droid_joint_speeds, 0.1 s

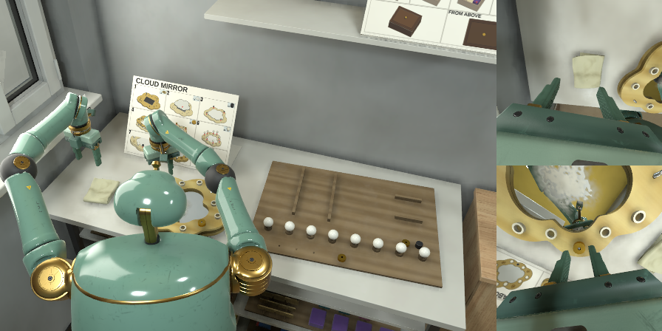R joints 120 -8 -80 41 -137 128 159, 664 21 76, 0 0 -100, -41 91 0, 35. L joints 147 28 -125 61 -91 111 -39, 674 269 141, 0 -1 -100, -46 -89 0, 70. Torso joints 105. Base. Camera -585 -162 1163, 76 -7 -65, -7 -100 2

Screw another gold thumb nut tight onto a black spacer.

[0.18, 0.00, -0.13, -0.07, 0.18, 0.08, -0.83, 0.68, 0.00, 0.00, 0.00, 0.00, 0.00, 0.00, 0.00, 0.37, 0.000, 0.000, 0.000, 0.00]
